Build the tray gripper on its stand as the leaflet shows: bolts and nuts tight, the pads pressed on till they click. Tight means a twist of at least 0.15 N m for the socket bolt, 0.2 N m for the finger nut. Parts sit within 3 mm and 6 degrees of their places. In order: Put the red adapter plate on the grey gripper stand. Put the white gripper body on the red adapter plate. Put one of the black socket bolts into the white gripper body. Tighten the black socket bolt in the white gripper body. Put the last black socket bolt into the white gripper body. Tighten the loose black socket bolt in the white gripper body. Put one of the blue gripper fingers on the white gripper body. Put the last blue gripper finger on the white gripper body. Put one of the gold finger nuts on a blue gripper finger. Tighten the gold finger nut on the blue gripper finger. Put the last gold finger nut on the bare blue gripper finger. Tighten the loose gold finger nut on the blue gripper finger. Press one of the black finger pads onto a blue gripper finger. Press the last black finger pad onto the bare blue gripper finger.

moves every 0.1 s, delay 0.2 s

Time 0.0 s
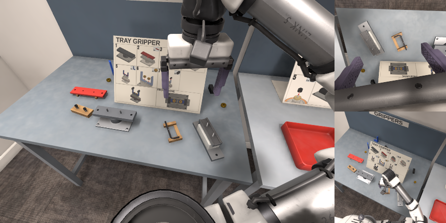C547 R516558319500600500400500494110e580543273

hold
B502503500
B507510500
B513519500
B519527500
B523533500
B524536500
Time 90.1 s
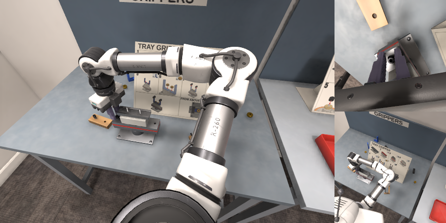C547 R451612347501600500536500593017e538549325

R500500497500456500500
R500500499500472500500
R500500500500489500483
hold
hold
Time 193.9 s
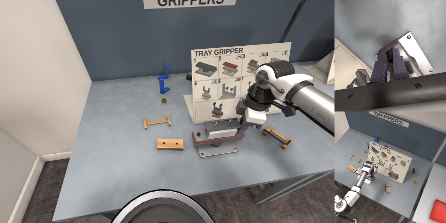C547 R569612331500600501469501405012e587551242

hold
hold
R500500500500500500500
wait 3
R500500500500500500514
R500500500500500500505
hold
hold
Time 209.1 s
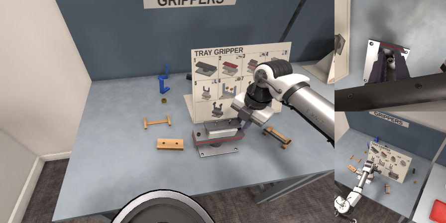C547 R568612333500600500561500421012e589559245

R501500499500501500500
R501500499500511500500
R501500498500525500500
R502500498500533500500
R502500497500535500500
R502500497500535500500
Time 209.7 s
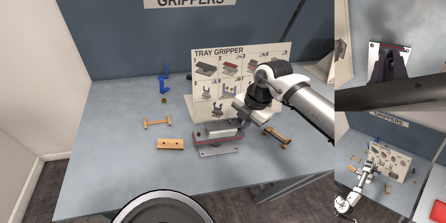C547 R568612332500600500542500409012e588557244

R501501497499536500500
R501501497499536500500
R501500497499535500500
R501500497500524500500
R501500498500511500500
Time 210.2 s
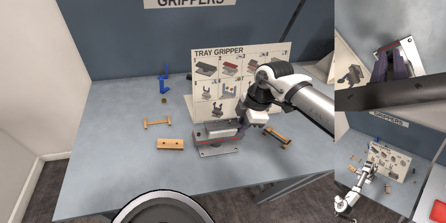C547 R569612331500600500481500402012e587551243

hold
hold
R500500500500500500500
hold
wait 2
R500500500500500500514
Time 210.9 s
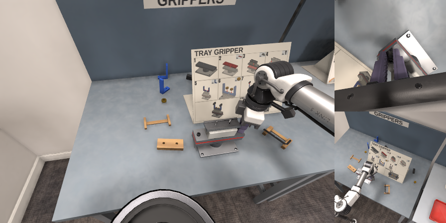C547 R569612331500600500466500406012e587551242

R500500500500500500505
hold
hold
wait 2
R500500500500496500500
R500500500500481500500
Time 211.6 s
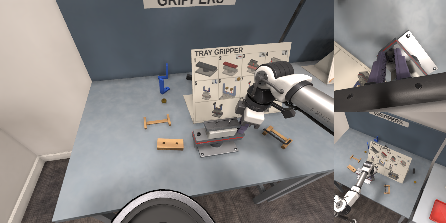C547 R569612331500600500466500406017e587551242

R501500501500465500500
R501500502500457500500
R500500503499455500500
R499500502500455500500
R499500502500459500483
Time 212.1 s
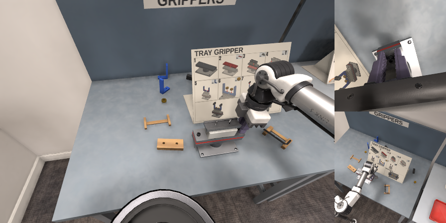C547 R569612332500600500525500403017e588555244

R499500501500475500500
hold
R500500500
hold
hold
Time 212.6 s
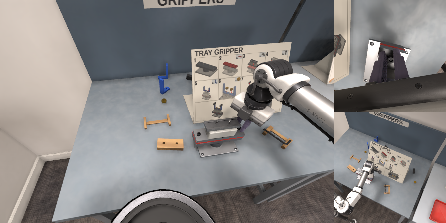C547 R568612333500600500560500420012e588557244

R501500499500503500500
R501500499500515500500
R501500498500526500500e499497498
R501500498500532500500
R501500498500533500500
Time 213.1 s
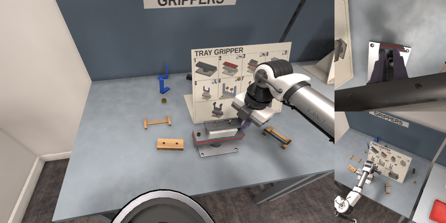C547 R569612332500600500543500410012e588556244

R501500498500533500500
R501500498500533500500
R501500498500533500500
R501501498500530500515
R501501498500518500505
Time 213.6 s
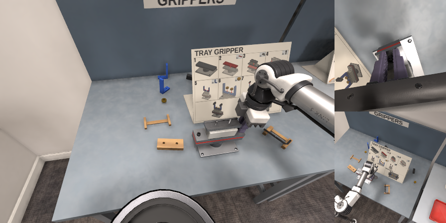C547 R569612331500600500484500401012e587552243

hold
R501501499499501500500
hold
R500500500500500500500
R500500501500496500500
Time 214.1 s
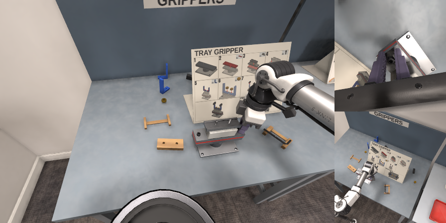C547 R569612331500600500469500405017e587550243

R500500501500481500500
R500500502500465500500
R499500502500458500500e504514502
R499500502500457500500
R499500501501457500500
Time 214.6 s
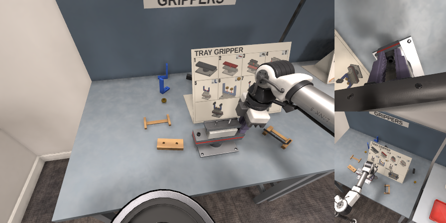C547 R569612332500600500511500401017e588554243

R499500502501460500483
R500500501500476500500
hold
hold
R501500499500503500500
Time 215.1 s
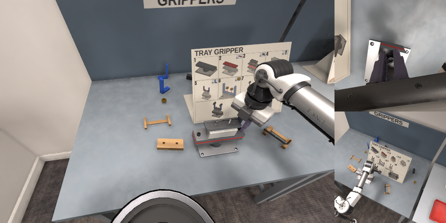C547 R568612332500600500560500420012e589557244

R501500498500515500500
R501500498499527500500
R501501498499532500500
R501501497500533500500
R501501497500533499500
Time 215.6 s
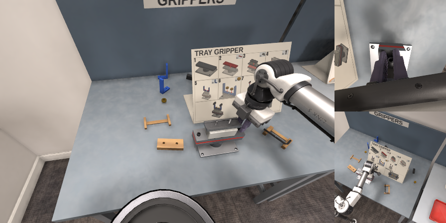C547 R569612332499600500532500405012e588555244

R501501497499533500500e498492498
R500501497499533500500
R500501497499531500514
R500501498499519500505
hold
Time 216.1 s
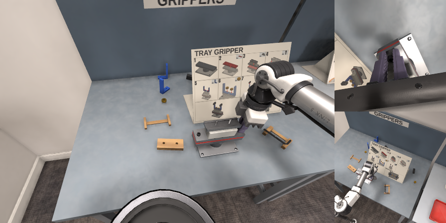C547 R569612331500600501474500403012e587551242

hold
hold
hold
hold
hold
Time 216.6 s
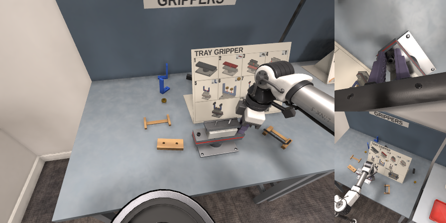C547 R569612331500600500469500405017e587550243

R500500500500496500500
R500501501500481500500
R500501502500466500500e504513502
R500500503500458500500
R500500503500456500500
R499500502500456500500
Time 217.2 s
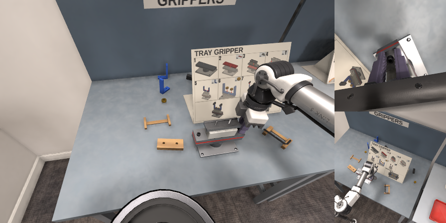C547 R569612332500600500511500401017e588554243

R499500502500461500483
R499500501500476500500
hold
hold
R501500499500504500500
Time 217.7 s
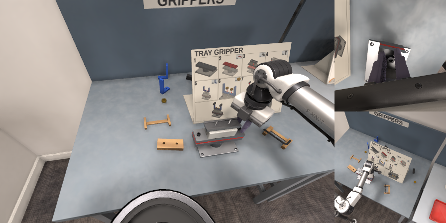C547 R568612333500600500560500420012e589558244

R501500499500515500500
R502500499500526500500
R502500498500532500500
R502500498500533500500
R501500498500533500500e499496497
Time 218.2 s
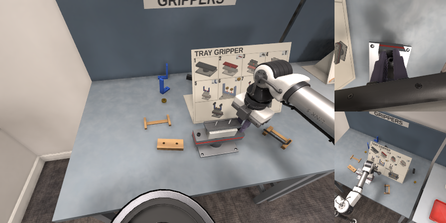C547 R569612332500600500532500405012e588555244

R501500498500533500500
R501500498500533500500
R501500498500531500500
R501501498500519500500
hold
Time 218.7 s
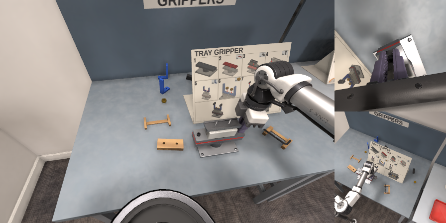C547 R569612331500600500480500402012e587552243

hold
R500500500500500500500
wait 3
R500500500500500500515
R500500500500500500506
hold
hold
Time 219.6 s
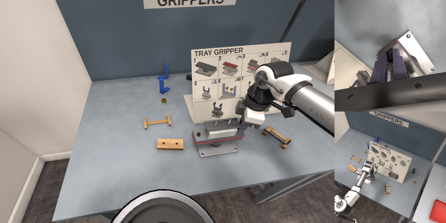C547 R568612331500600500470500405012e587551243

hold
hold
R500500500500498500500
R501500500500486500500
R501500500500471500500
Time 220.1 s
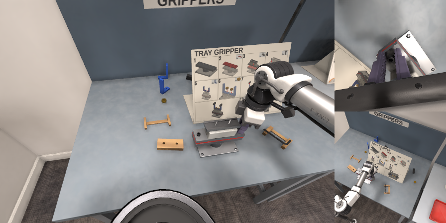C547 R569612331500600500473500404018e587551243

R501499501500462500500
R500499502500459500500
R499500502500459500500
R499500502500461500500
R500500501500474500500
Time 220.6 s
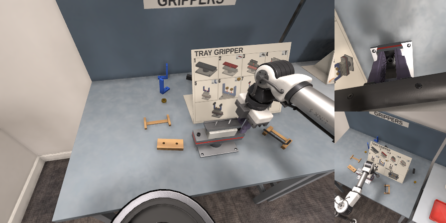C547 R569612332500600500541500409018e588556243

hold
R500500500500498500500
hold
hold
R500500500500501500482
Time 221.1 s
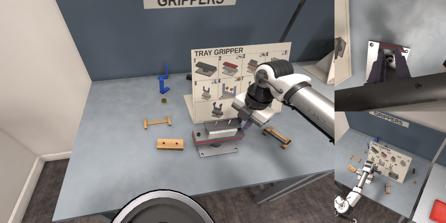C547 R569612332500600500556500417018e588557244

hold
hold
hold
hold
hold
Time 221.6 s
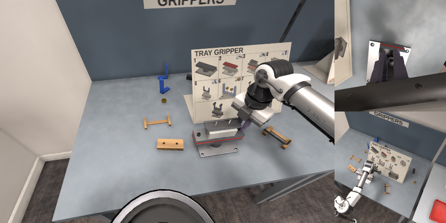C547 R569612333500600500555501417012e588557244

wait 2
R501500498499512500500
R501500498499525500500
R502500497499531500500e499495498
R501500497500531499500
R501499497499531499500
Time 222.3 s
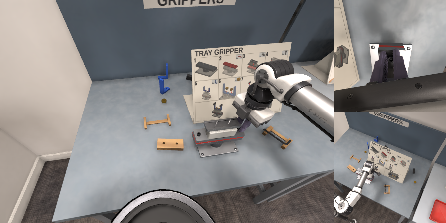C547 R569612332499600500529501404012e588556244

R501499497499531500500
R501499497499531500500
R501499497500529500500
R501499497500519500500
R501499498
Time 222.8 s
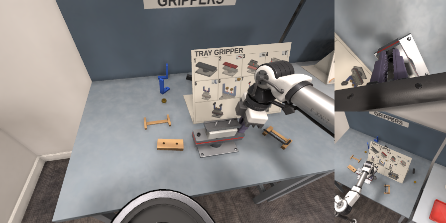C547 R569612331500600501471501404012e587551242

hold
hold
R500500500500500500500
hold
hold
hold
R500500500
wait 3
R500500500500500500514
R500500500500500500505
hold
hold
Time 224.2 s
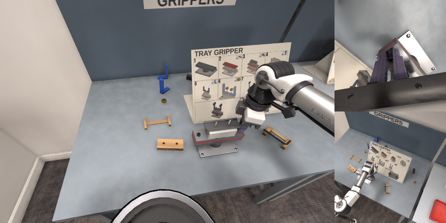C547 R569612331500600501469500405012e587551242

hold
hold
R500500500500496500500
R501500501499481500500
R501500501499465500500
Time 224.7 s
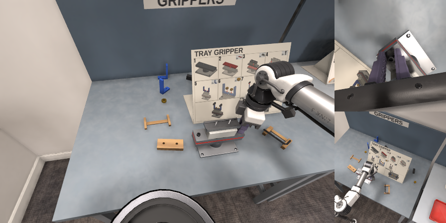C547 R569612331500600501471500404017e587551242

R500499502500458500500
R499499502501457500500
R499499502501457500500
R499500502500461499483
R500500502500476499500
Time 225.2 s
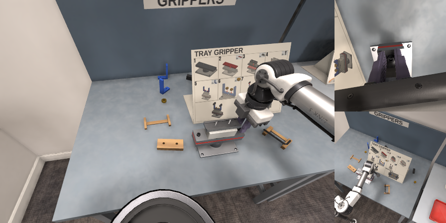C547 R569612332499600500541500409017e588556244

hold
R500500500
R500500500500503500500
R500500499500515500500
R501500498500527500500
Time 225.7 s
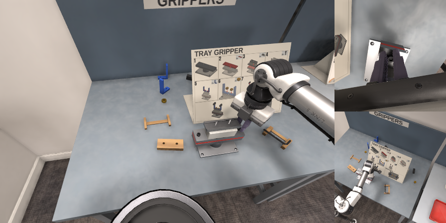C547 R568612333500600500559500419012e588557244

R501500498500532500500
R500500498500533500500e499496498
R500500498500533500500
R500500498500533501500
R500500498500533500500
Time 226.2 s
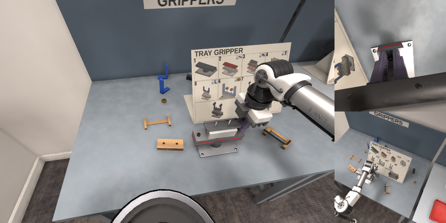C547 R569612332500600500507500400012e588554243

R500500498500530500514
R500500499500518500505
hold
hold
R500500500500496500500
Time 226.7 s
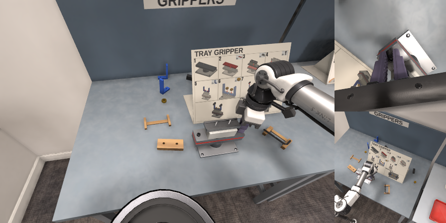C547 R569612331500600500467500406023e587550242

R500500501500480500500
R500500502500464500500
R500500503500457500500
R500500502500456500500
R500500502500456500500
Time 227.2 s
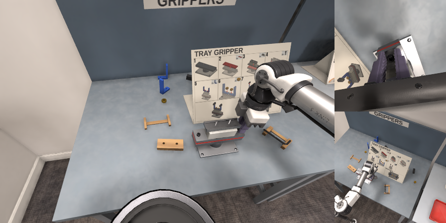C547 R569612332500600500518500402017e588554243

R500500502500460500483
R500501501500476500500
hold
R500500500500499500500
hold
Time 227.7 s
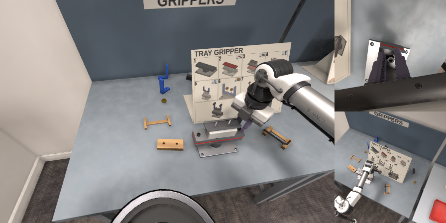C547 R569612333500600500560500420017e588557244

hold
R500500499500503500500
R501500499500515500500e500500499
R501500499499527500500
R501500498500532500500
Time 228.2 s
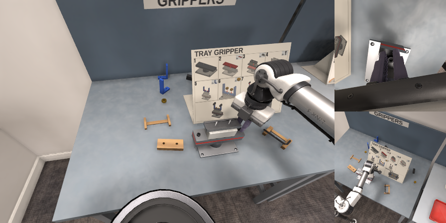C547 R569612333500600500552500415012e588557244

R500500498500533500500
R500500498499533500500
R500500498499533500500
R500500498500533500500
R499500499500530500514
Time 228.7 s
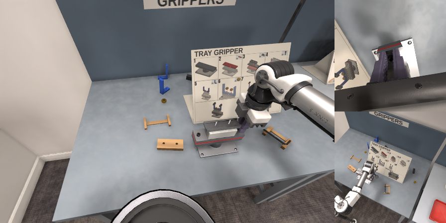C547 R569612332500600500495500400012e587553243

R499500499499518500505
hold
hold
R500500500500496500500
R500499501500480500500
